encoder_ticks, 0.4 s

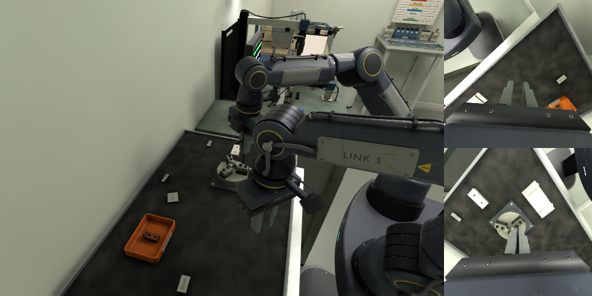R joints -31 54 20 51 -30 91 -21, 503 100 1089, -1 0 -100, -94 34 1, 4. L joints 6 -3 2 104 -21 78 -29, 348 317 1101, 0 0 -100, 48 88 0, 20. Torso joints 522. Base. Camera 260 633 1530, 41 -68 -60, -85 -53 3
1695,2667,2277,2633,1707,3088,1805,4,2118,2012,2070,3236,1815,2936,1721,20,522,0,0,2048

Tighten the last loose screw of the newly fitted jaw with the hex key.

1728,2686,2365,2623,1634,3109,1254,0,2118,2012,2070,3237,1815,2936,1721,20,522,0,0,2048
